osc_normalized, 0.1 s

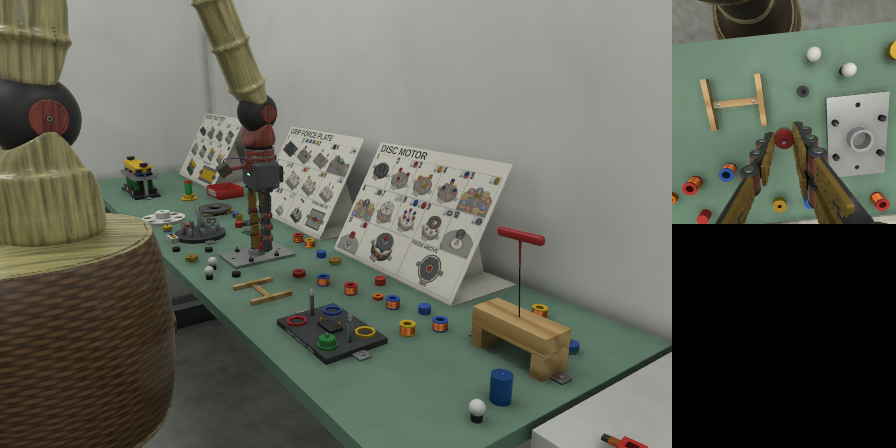R 429 161 88, 0 2 -100, -8 100 2, 24. Base. Camera 98 -934 449, 40 87 -28, 91 -42 -1

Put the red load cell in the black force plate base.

[-0.025, -0.152, -0.001, 0.001, 0.001, 0.006, 1.00, 0.000, 0.000, 0.000]
